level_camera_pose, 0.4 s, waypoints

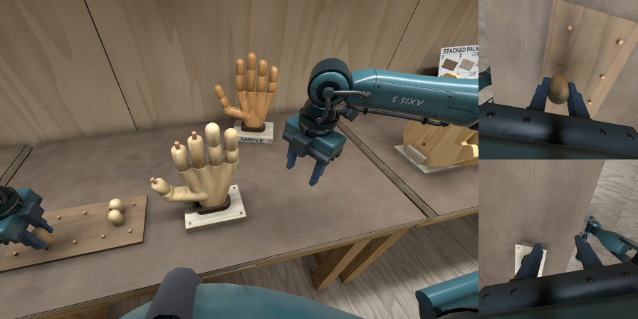R 145 354 334, 0 100 0, 63 0 -78, 56. L -478 491 243, 1 100 0, -23 0 97, 30. Base. Camera 556, 0 69 73, 100 0 0
R536589334500600500563500422056 L380623311501600500477500597030 B500500500

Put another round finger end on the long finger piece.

L412599320500600500477500597000
